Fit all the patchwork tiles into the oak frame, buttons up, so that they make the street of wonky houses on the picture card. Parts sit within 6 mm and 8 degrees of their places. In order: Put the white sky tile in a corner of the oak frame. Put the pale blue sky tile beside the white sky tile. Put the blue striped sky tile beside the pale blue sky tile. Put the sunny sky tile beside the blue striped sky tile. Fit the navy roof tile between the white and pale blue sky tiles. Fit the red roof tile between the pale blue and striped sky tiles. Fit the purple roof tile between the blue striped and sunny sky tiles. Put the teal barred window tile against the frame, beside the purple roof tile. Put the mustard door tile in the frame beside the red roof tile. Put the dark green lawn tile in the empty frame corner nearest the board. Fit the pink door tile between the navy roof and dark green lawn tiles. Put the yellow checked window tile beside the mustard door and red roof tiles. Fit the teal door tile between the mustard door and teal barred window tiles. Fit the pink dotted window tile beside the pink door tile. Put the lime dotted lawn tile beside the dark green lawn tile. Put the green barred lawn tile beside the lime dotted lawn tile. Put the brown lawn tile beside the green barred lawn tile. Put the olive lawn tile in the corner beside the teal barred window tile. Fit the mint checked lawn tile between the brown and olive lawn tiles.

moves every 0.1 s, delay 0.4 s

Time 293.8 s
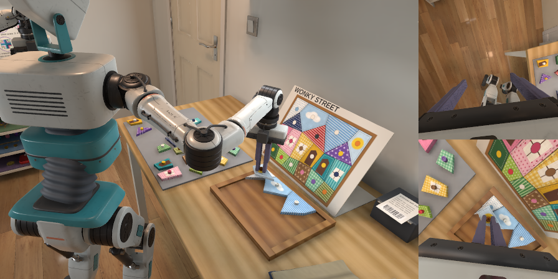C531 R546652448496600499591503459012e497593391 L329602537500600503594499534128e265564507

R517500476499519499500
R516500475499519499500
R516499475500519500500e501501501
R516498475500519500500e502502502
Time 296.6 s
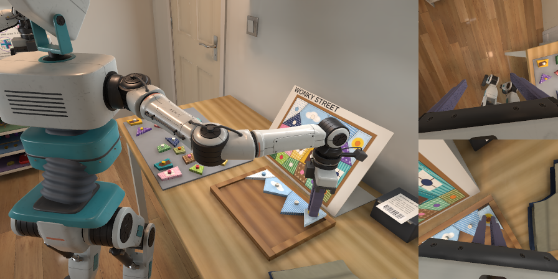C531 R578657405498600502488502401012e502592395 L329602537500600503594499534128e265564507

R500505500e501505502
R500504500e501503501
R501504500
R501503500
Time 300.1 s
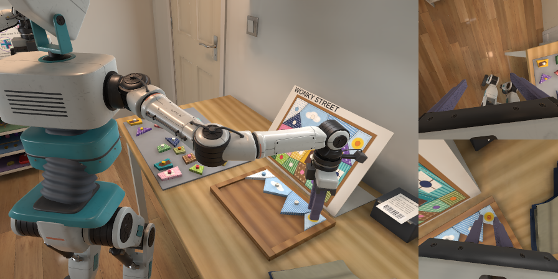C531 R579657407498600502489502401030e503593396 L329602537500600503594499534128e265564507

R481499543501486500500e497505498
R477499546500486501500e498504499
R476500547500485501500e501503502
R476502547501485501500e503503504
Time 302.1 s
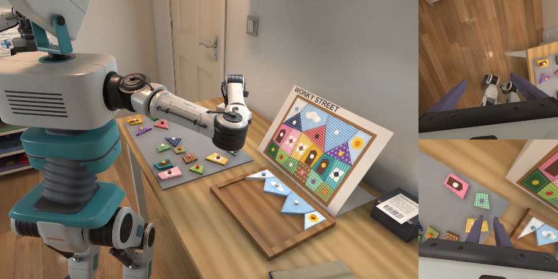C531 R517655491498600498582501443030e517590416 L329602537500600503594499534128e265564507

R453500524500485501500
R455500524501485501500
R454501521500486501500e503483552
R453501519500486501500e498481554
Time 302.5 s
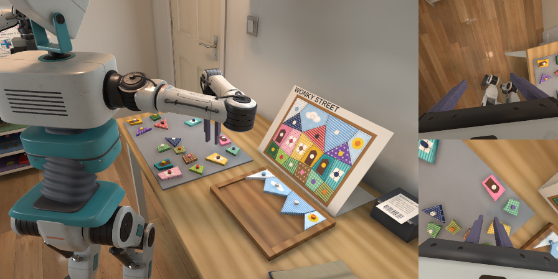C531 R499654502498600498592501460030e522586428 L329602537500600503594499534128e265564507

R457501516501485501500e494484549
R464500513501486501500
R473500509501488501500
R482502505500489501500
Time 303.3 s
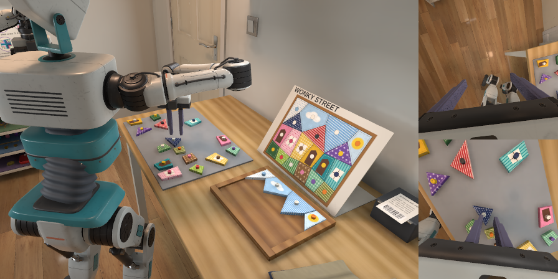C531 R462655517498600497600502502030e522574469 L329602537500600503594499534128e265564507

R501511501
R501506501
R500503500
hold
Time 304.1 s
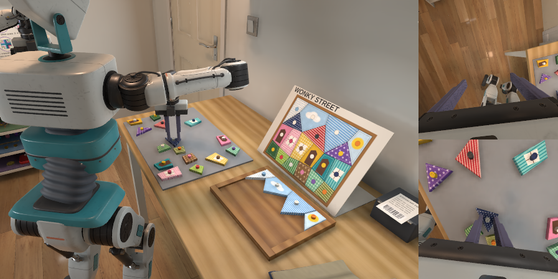C531 R459663517499600497599502511030e521576474 L329602537500600503594499534128e265564507

R500500500
hold
hold
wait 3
R500493501
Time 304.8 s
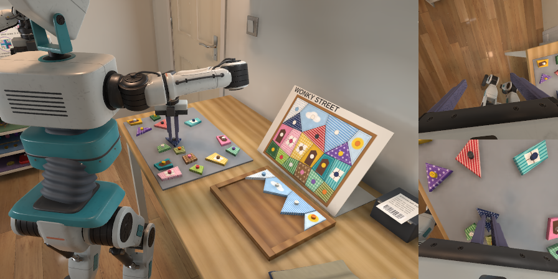C531 R459663517498600497599502511013e521576474 L329602537500600503594499534128e264564507

R500486501
R502482500
R506482498
R513485495
R520489493
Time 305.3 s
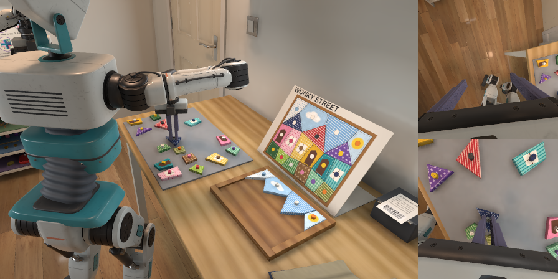C531 R459660518498600497599502511013e521575473 L329602537500600503594499534128e265564507

R529493490
R538495488500500500500
R543497483
R545499478
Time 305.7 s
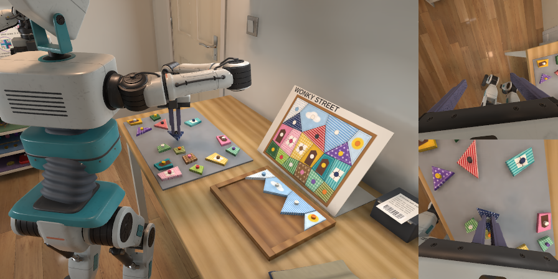C531 R465653516498600497599502511013e523575465 L329602537500600503594499534128e265564507

R545501475
R545501473e490520449
R544501470
R543501468500499499500
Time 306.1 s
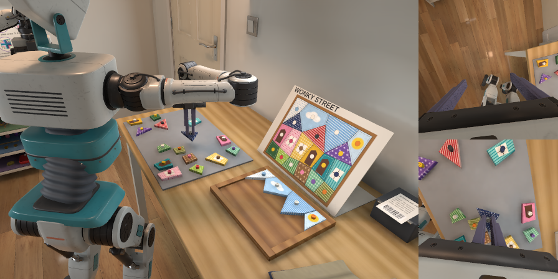C531 R483651509497600498599503511013e525581443 L329602537500600503594499534128e264564507

R542500464
R539499463
R538500462e479512467
R538500462
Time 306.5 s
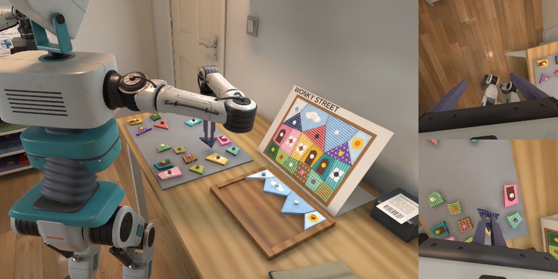C531 R500652498497600498599503511013e521588426 L329602537500600503594499534128e264563507

R536501461e480497472
R534502460
R531502459
R528503458
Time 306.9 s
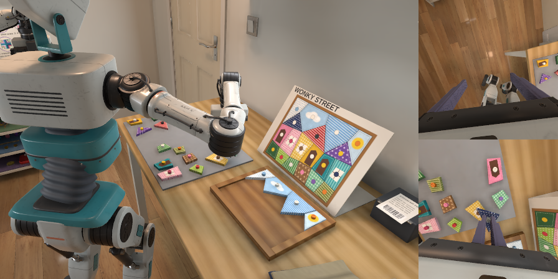C531 R517652481498600498599502512013e512594407 L329602537500600503594499534128e264564507

R525504462e484501485
R522505467e488503490
R516506474
R509505480
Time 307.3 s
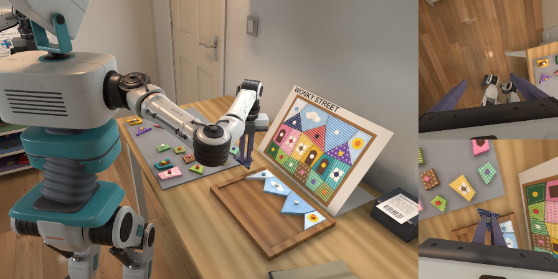C531 R532653463498600498599502512013e503593396 L329602537500600503594499534128e264563507

R505504486
R502503492
hold
hold
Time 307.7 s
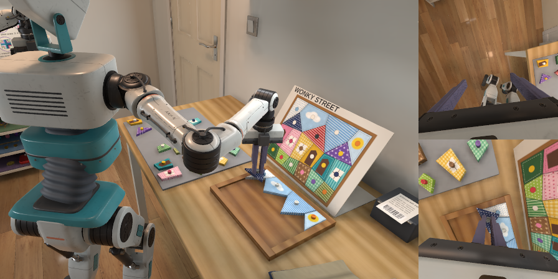C531 R540655450498600498599502512013e497594390 L329602537500600503594499534128e264564507

R500500500
hold
hold
hold
hold
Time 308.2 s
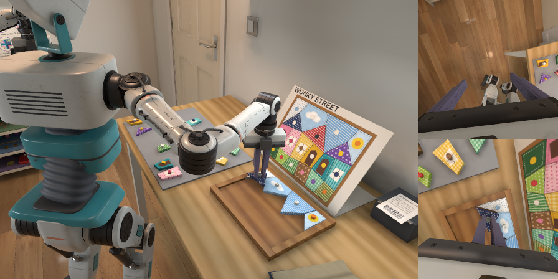C531 R541656447499600497599502512013e495593389 L329602537500600503594499534128e264564507

R500500500500499500500
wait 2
R499500500499500501500
R498501500499500502500
R497502500
R497503499500500501500
R498504499
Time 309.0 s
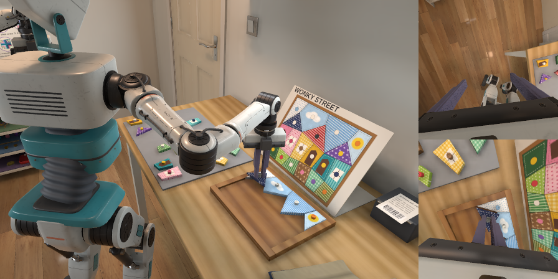C531 R541656447499600497599502512013e495593388 L329602537500600503594499534128e265564507

R499505499
R500504500
R500503500
R500503500e501504502
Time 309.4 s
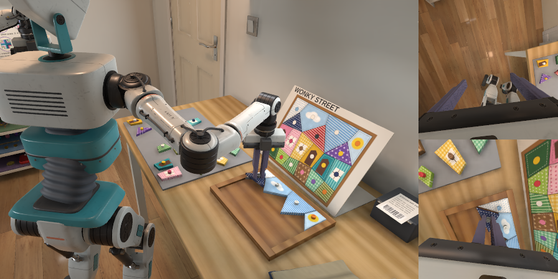C531 R540657447496600496599504513013e495593389 L329602537500600503594499534128e265564507

R500504500
R500504500
R500504501
R501503501
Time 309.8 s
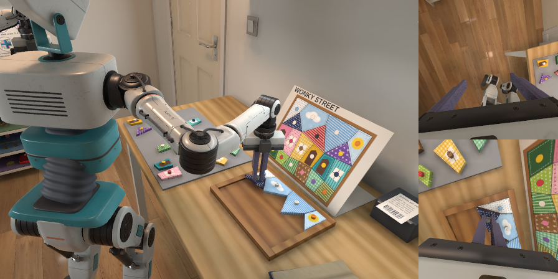C531 R540658447496600497599504512013e495593389 L329602537500600503594499534128e264564507

R501502501
R500502501
R500502501
R500501501
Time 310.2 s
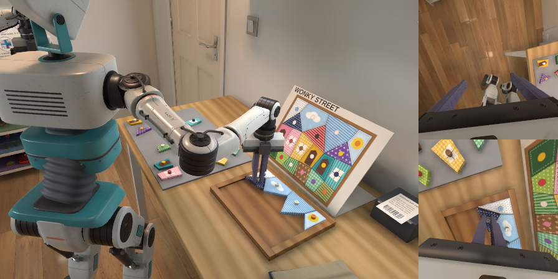C531 R540660447496600496599504512013e495594389 L329602537500600503594499534128e264564507

hold
R500501501
hold
hold
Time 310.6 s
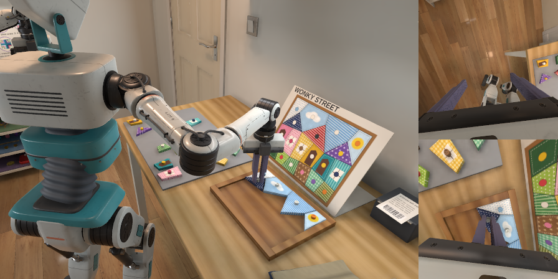C531 R540661447496600496599504512013e495594389 L329602537500600503594499534128e265564507

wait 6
R500500501500501500500
hold
R501500500
hold
R501500500
hold
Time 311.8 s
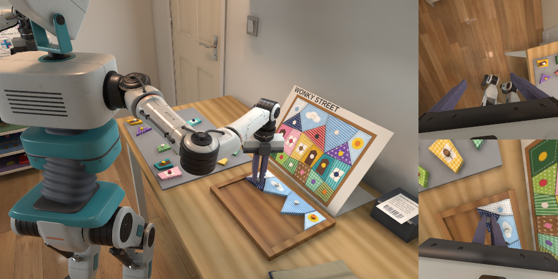C531 R540661447496600496599504512013e495594389 L329602537500600503594499534128e265564507

hold
R501500500
hold
hold
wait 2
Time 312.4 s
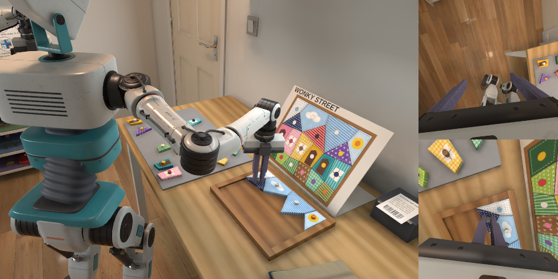C531 R540661447496600496599504512013e495594389 L329602537500600503594499534128e265564507

hold
hold
hold
hold
R500500500500500500517
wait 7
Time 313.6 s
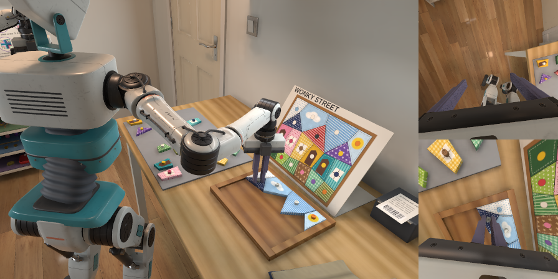C531 R541661447496600496599504512025e496594389 L329602537500600503594499534128e265564507

R500493500
R499487500
R498486502500498500500e502499501
R496487506500496500500e503500502
R493490513500492500500
R488493520500488500500e509488506
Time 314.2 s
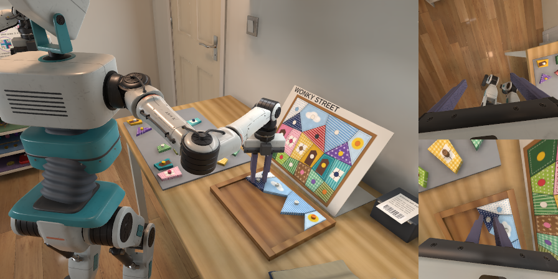C531 R541660447496600496599504512030e496594389 L329602537500600503594499534128e265564507

R484497530500486500500e514484510
R480500537500485500500e518490516
R475501542500484500500e520496519
R471499544500484500500e521498522
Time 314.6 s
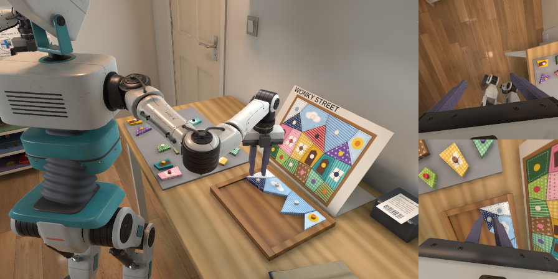C531 R539655450497600496598504518030e497593390 L329602537500600503594499534128e265564507

R469499545500484501500e523498527
R469499546501484501500e524496532
R469501544501484500500e523495534
R470502542501484500500e522495537
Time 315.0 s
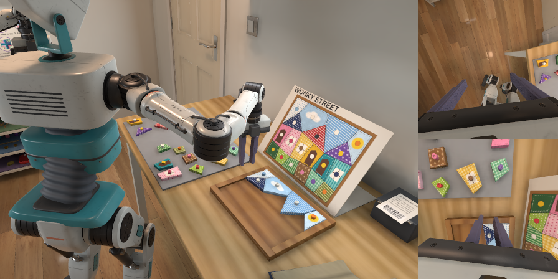C531 R528654467498600495590504543030e506588399 L329602537500600503594499534128e265564507

R469502542501484501500
R466501543501484501500
R465500541501484500500
R465500539501484500500
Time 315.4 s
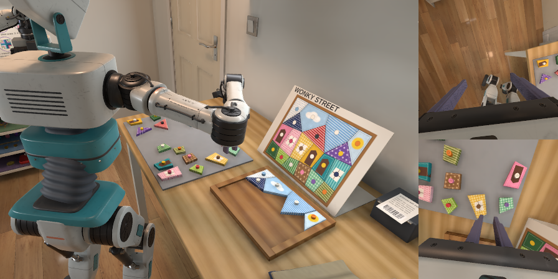C531 R514654486500600495577503564030e517586415 L329602537500600503594499534128e265564507

R465500539501484501500
R464500539501484501500e504490554
R463500540501484500500e499488557
R462501540501484500500e494490559
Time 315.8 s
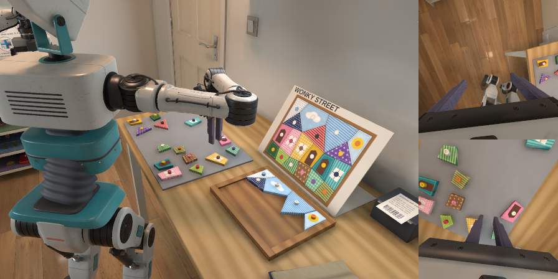C531 R501654501501600495561504579030e523583431 L329602537500600503594499534128e265564507

R461500539501484500500e490493556
R461499535501484501500e486495552
R460498534501484501500e483495548
R458499533501484501500e478495549
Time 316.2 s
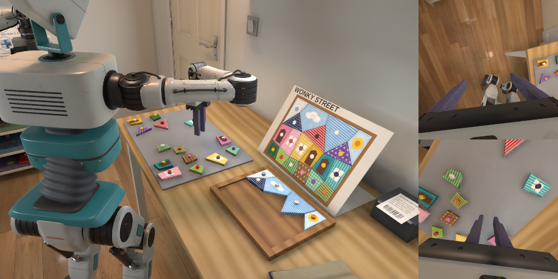C531 R483655520502600496537503593030e524578462 L329602537500600503594499534128e264563507

R457499533501484500500
R456500532501484500500
R461501527501484501500
R468501522501485501500
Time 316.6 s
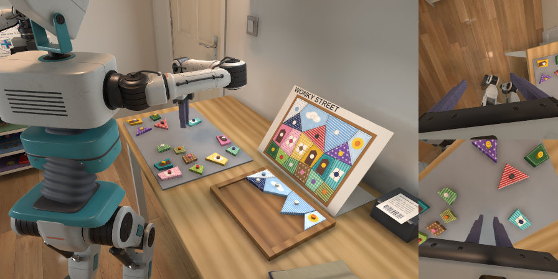C531 R468654533502600496517503599030e518576480 L329602537500600503594499534128e265564507

R477501516501487500500
R484503511501488500500
R491508506501491501500
R496512503501494501500
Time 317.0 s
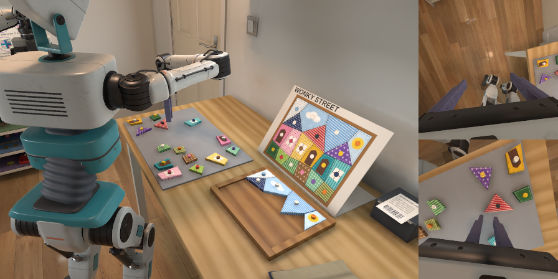C531 R449654547503600497489503599030e504576502 L329602537500600503594499534128e265564507

R499514501
R499515500
R500512501
R501508500
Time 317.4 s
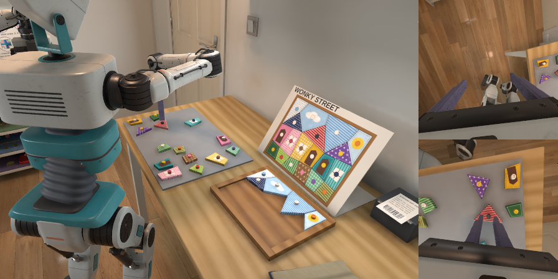C531 R443656551503600498474502597030e500577506 L329602537500600503594499534128e265564507

hold
hold
hold
R500500500500500500470
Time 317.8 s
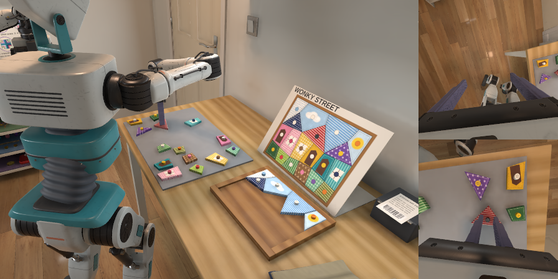C531 R442663552503600499472502596030e499580506 L329602537500600503594499534128e265564507

hold
hold
hold
hold
hold
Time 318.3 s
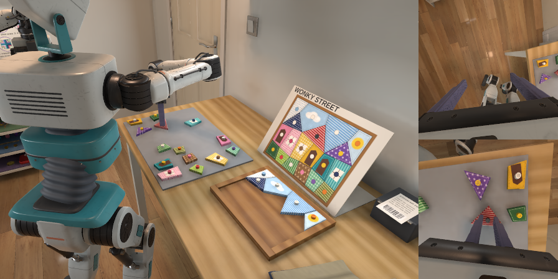C531 R443663552503600499472502596026e500580506 L329602537500600503594499534128e265564507

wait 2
R500493501
R500486501
R501481499500502500500
R503481497499504500500e502488497
R509484495499508500500
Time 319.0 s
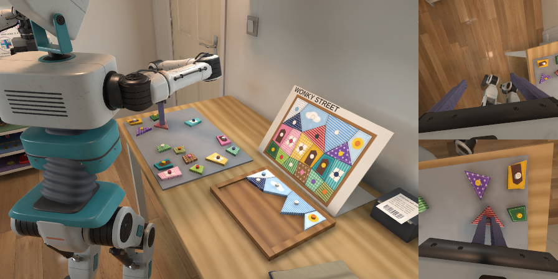C531 R443663552503600499472502596013e500580506 L329602537500600503594499534128e265564507

R514489491500512500500
R520493487500515500500
R525496483500518500500
R528499479499519500500
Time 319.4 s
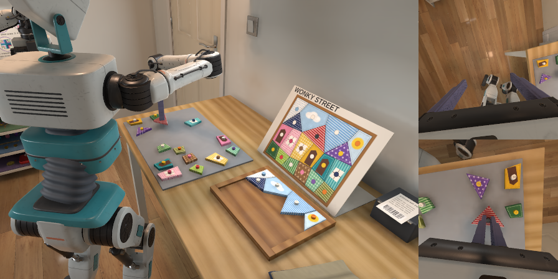C531 R443656551502600499475502597013e500576505 L329602537500600503594499534128e265564507

R531500476499519499500
R532500475499519499500
R532500475500519500500
R532500475500519500500e518499462
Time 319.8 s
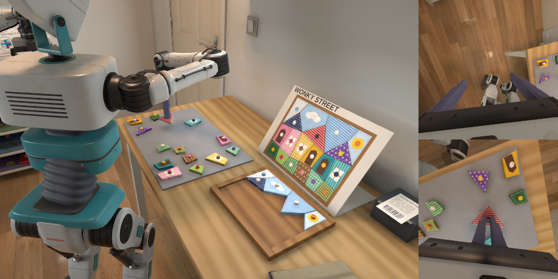C531 R451652546502600499497502600013e507575497 L329602537500600503594499534128e265564507

R532500474499519500500
R531501474499519500500
R530502474499519500500
R528501474500518499500
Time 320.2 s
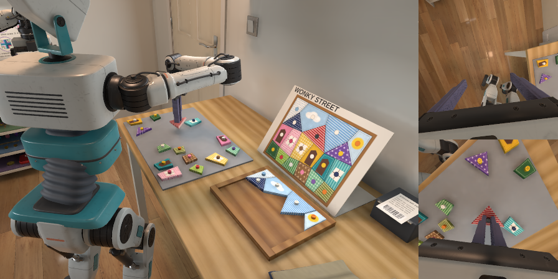C531 R464652536502600498526502596013e517576482 L329602537500600503594499534128e265564507

R527500474500518499500
R527499473499519500500
R528499472499519500500
R529500470499519499500
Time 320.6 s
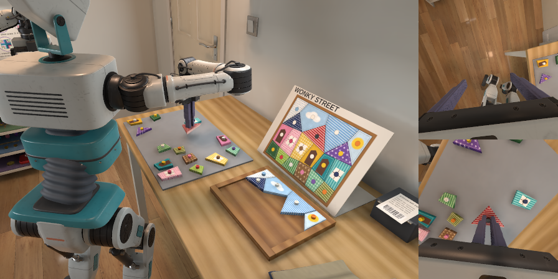C531 R478653525500600497553502585013e523577465 L329602537500600503594499534128e265564507

R528500469500519499500
R527500470500519500500
R527500471499519500500
R526500471499519500500
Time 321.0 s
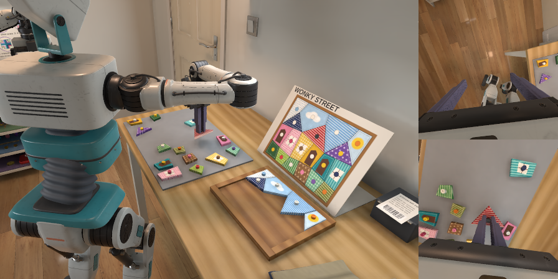C531 R490652514500600497575502566013e525581447 L329602537500600503594499534128e265564507

R525500470499519500500
R526500469500519499500
R528501469500519499500
R527501468499518500500e483508470
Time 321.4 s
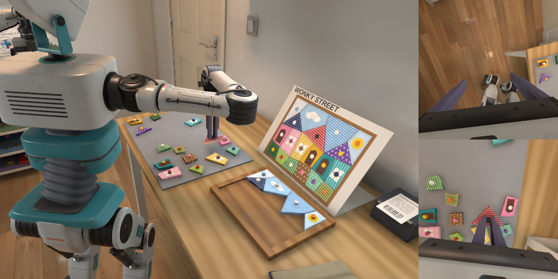C531 R502652502499600497591502541013e522584428 L329602537500600503594499534128e265564507

R525501466499519500500
R524501466500519499500
R524501466499519499500
R523500467499519500500e483505479
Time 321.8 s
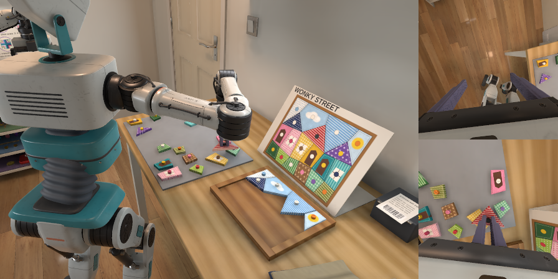C531 R516652487498600498600502510013e514588409 L329602537500600503594499534128e265564507

R523499467500519500500e483506482
R523499466500519500500e484504483
R522500466499519500500e486501485
R520501467499518499500e486501487
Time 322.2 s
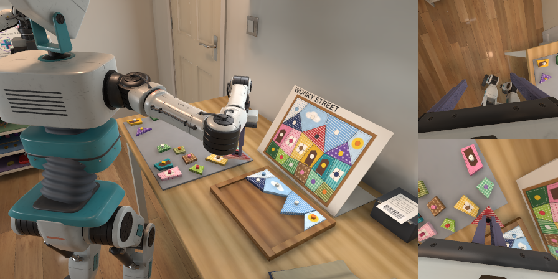C531 R527653473497600498598502481013e506590399 L329602537500600503594499534128e264563507

R519501467499518499500e486501488
R518501466500519500500e487501489
R517500466500519500500e488501490
R518501465499519499500e489501492
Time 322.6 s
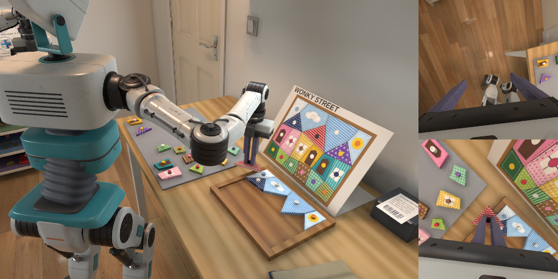C531 R537653459496600499588503453013e499591392 L329602537500600503594499534128e265564507

R518503465499519499500e491500494
R516503468500519500500e493500495
R513503472500519500500e495501496
R510503479499516500500e496502497
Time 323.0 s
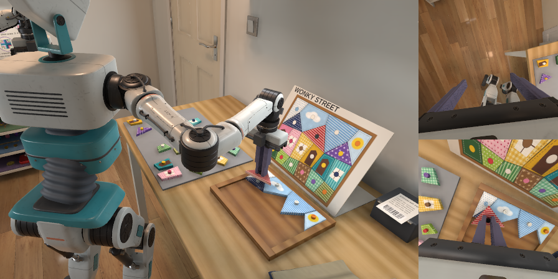C531 R546653444496600500571503430013e494592387 L329602537500600503594499534128e265564507

R507503484499513499500
R505504489500510499500
R503504493500506500500
hold
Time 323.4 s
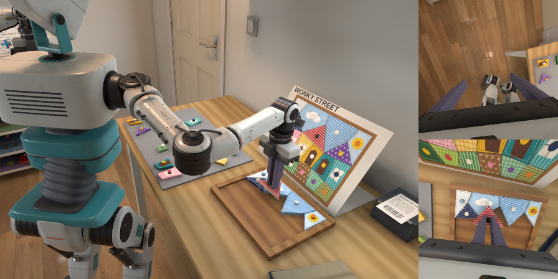C531 R553654432496600501551503414013e492592386 L329602537500600503594499534128e265564507

hold
R500500500
hold
hold
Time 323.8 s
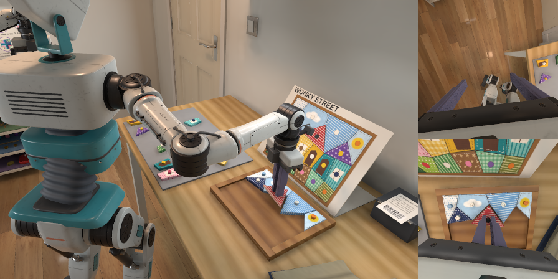C531 R556656427497600501537502407013e491592385 L329602537500600503594499534128e265564507

R500502500500501500500
R500503500
R500504500500500500500
R500505500
R500504500
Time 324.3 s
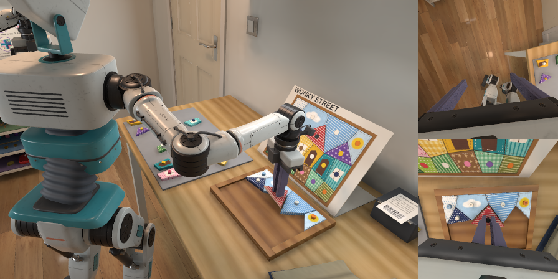C531 R556656427497600501536502407013e491592385 L329602537500600503594499534128e265564507

R500502500
R501501500
R501501500
hold
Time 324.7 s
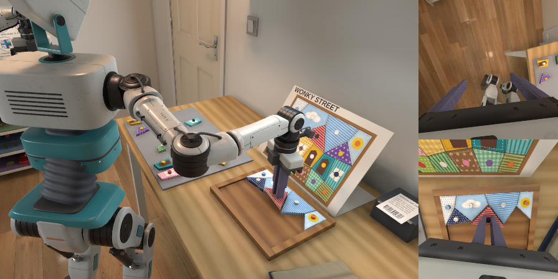C531 R556658427497600501536502407013e491593385 L329602537500600503594499534128e265564507

hold
hold
hold
hold
hold
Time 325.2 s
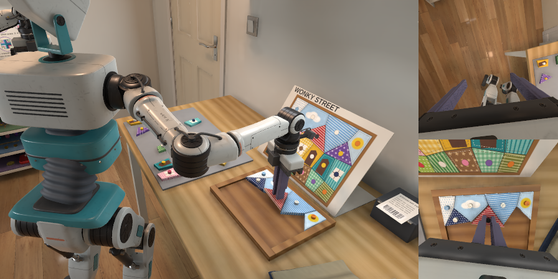C531 R556658427497600501536502407013e491593386 L329602537500600503594499534128e265564507

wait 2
R499501501
hold
R499501500
R499502500
R499502501
R499502501
R500502500
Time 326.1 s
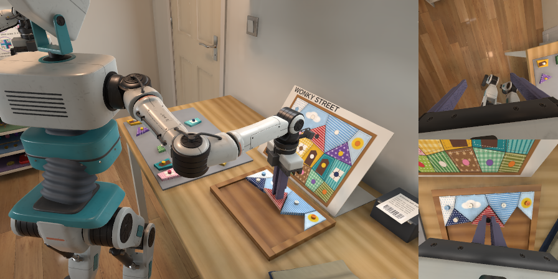C531 R556659427497600501536502407013e491593386 L329602537500600503594499534128e265564507

R500503500
R500504500
R500504500
R501503500
